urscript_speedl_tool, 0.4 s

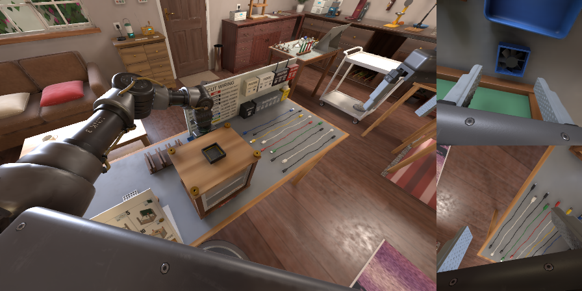R 449 221 309, 0 100 0, -98 0 21, 110. L -57 603 490, 6 99 -11, 84 1 55, 72. Base. Head 12 50. Camera 1453, 0 77 64, 100 0 0

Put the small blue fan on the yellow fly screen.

speedl(in_tool([0.000, 0.000, 0.000, 0.00, 0.00, 0.00]), a=5) # right
rq_move(0) # right
speedl(in_tool([-0.013, 0.005, 0.052, -0.01, -0.01, -0.07]), a=5) # left
rq_move(88) # left
set_base([0.000, 0.000, 0.000])
set_head([0.00, 0.00])
